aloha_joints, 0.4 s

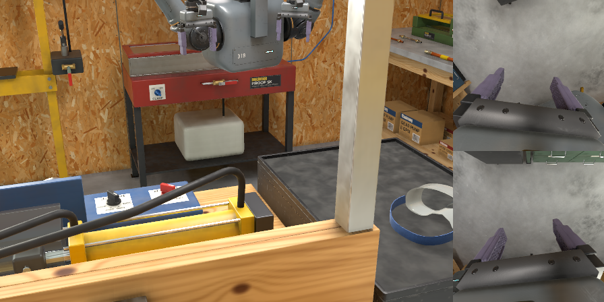R joints 5 142 14 112 -80 54 -54, 351 -401 1223, 3 1 -100, -6 -100 -1, 94. L joints 153 16 -105 113 -61 56 -25, 320 6 1210, 0 -5 -100, -64 -76 4, 94. Torso joints 438. Base. Camera 1915 -1212 1581, -80 47 -38, 51 86 -2
[2.677, 0.287, -1.828, 1.975, -1.066, 0.980, -0.429, 1.00, 0.096, 2.472, 0.245, 1.963, -1.395, 0.942, -0.944, 1.00, 0.438, 0.000, 0.000, 0.000]

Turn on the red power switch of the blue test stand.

[2.678, 0.286, -1.830, 1.973, -1.068, 0.981, -0.433, 1.00, 0.096, 2.470, 0.246, 1.964, -1.394, 0.942, -0.941, 1.00, 0.438, 0.030, -0.084, 0.235]
